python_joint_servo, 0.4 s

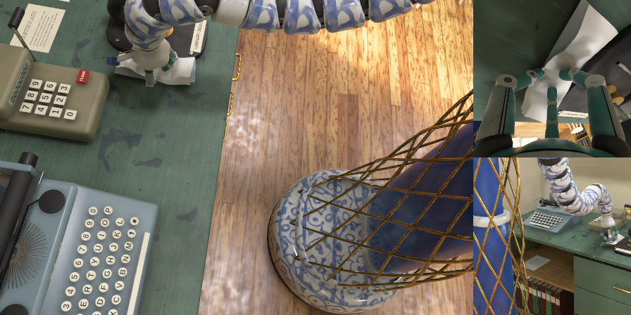R joints -15 11 4 17 -6 -35 99, 750 -162 801, 0 -22 -98, 0 -98 22, 30, tips 0 -24 147, 19 10 146, -20 12 146. Torso joints 754. Camera 575 457 1664, -6 -43 -90, -99 -11 12
arm.servo_j([-0.263, 0.186, 0.073, 0.303, -0.099, -0.605, 1.730])
arm.gripper.move(0.030)
arm.move_thumb(0.000, -0.024, 0.147)
arm.move_index(0.019, 0.010, 0.146)
arm.move_middle(-0.020, 0.012, 0.146)
torso.move(0.754)

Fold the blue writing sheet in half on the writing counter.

arm.servo_j([-0.051, 0.181, 0.031, 0.312, 0.103, -0.597, 1.610])
arm.gripper.move(0.037)
arm.move_thumb(0.000, -0.029, 0.149)
arm.move_index(0.023, 0.014, 0.148)
arm.move_middle(-0.021, 0.012, 0.146)
